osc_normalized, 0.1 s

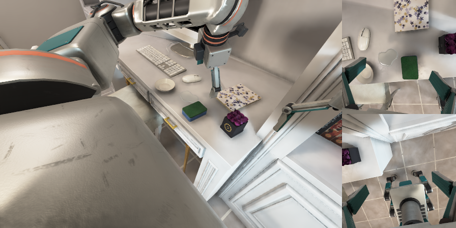R 495 3 206, 0 0 -100, 0 -100 0, 144. L 545 358 172, 27 21 -94, -38 -87 -31, 144. Camera 166 64 488, 40 54 -74, 80 -59 0

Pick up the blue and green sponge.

[0.000, 0.000, 0.000, 0.000, 0.000, 0.000, -1.00, -0.031, -0.003, -0.027, -0.069, 0.049, 0.080, -1.00]
